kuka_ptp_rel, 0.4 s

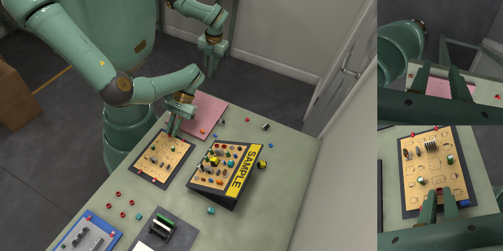R joints 44 3 -93 70 92 -143 43, 327 -108 850, 0 -65 -76, -100 0 0, 13. L joints 0 27 -21 118 73 -132 -10, 302 239 907, 0 0 -100, 100 3 0, 32. Torso joints 472. Base. Camera 650 -555 1585, -30 54 -79, 86 51 1

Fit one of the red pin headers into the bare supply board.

R: PTP_REL {A1 -1.61, A2 -4.78, A3 -1.12, A4 -9.78, A5 -4.15, A6 2.68, A7 -4.10}
R: GRIP(10.0)
L: PTP_REL {A1 -0.40, A2 0.56, A3 -0.06, A4 0.44, A5 -0.06, A6 0.54, A7 -1.47}
L: GRIP(35.0)
